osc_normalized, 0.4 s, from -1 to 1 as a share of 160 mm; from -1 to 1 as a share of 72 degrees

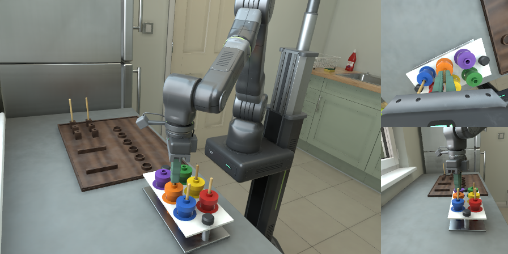R 531 265 125, 0 0 -100, -36 -93 0, 6. Base. Camera 836 800 523, -49 -78 -39, -86 50 9

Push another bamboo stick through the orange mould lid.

[-0.005, -0.001, -0.027, -0.001, 0.001, 0.000, 0.53, 0.000, 0.000, 0.000]
